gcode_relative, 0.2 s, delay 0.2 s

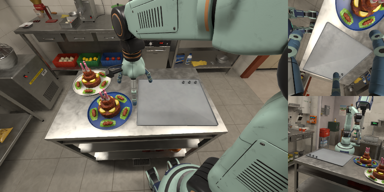R 375 109 1136, 1 1 -100, 95 -30 1, 142, tips 0 -82 147, 71 41 147, -71 41 147. Base. Head -20 52. Camera 44 184 1497, 59 -21 -78, -34 -94 0

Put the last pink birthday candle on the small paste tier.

G91 G1 X-2.2 Y-0.4 Z-1.8
